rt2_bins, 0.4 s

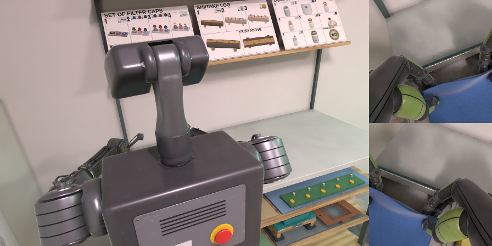R 623 -76 45, -18 39 -90, 98 -2 -21, 0, tips 16 40 123, 23 56 125, 6 55 124, -10 43 57, -22 41 52. L 625 36 45, -19 -38 -90, -98 2 20, 1, tips 16 -40 123, 24 -56 125, 6 -55 124, -10 -43 56, -22 -42 51. Base. Camera -353 82 699, 88 -25 -41, -31 -95 -9

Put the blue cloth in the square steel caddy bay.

0 134 128 131 128 128 128 191 127 113 130 129 138 130 128 138 129 128 127 133 128 127 130 134 128 132 128 129 128 202 127 143 130 129 116 129 129 118 130 128 129 133 128 129 134 128 128 128
